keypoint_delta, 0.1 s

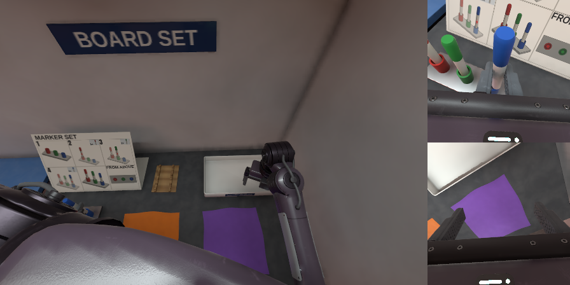R 172 608 275, 0 100 0, 93 0 -37, 110. L -546 728 244, -31 56 77, 92 -1 38, 17. Base. Camera 1650, 0 78 62, 100 0 0

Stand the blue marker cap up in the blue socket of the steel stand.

R500500500 L493503503483500494514500506 B500500500
